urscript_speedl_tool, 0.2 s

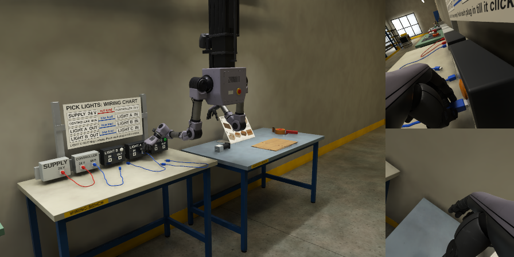R 164 433 2648, 0 100 0, -68 0 74, 96, tips 15 -12 123, 26 105 124, 5 106 125, -16 106 122, -40 102 103. L -384 609 2254, -34 93 12, 61 12 78, 8, tips 13 -35 123, 22 -59 126, 5 -57 126, -12 -42 56, -28 -40 51. Base. Camera 677, -1 19 98, 100 3 0

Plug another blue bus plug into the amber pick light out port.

speedl(in_tool([0.000, 0.000, 0.000, 0.00, 0.00, 0.00]), a=5) # right
rq_move(0) # right
set_thumb([0.000, 0.000, 0.000]) # right
set_index([0.000, 0.000, 0.000]) # right
set_middle([0.000, 0.000, 0.000]) # right
set_ring([0.000, 0.000, 0.000]) # right
set_little([0.000, 0.000, 0.000]) # right
speedl(in_tool([0.046, 0.012, -0.001, -0.03, 0.07, 0.01]), a=5) # left
rq_move(255) # left
set_thumb([0.000, 0.000, 0.000]) # left
set_index([0.000, 0.000, 0.000]) # left
set_middle([0.000, 0.000, 0.000]) # left
set_ring([0.000, 0.000, 0.000]) # left
set_little([0.000, 0.000, 0.000]) # left
set_base([-0.001, 0.000, 0.00])
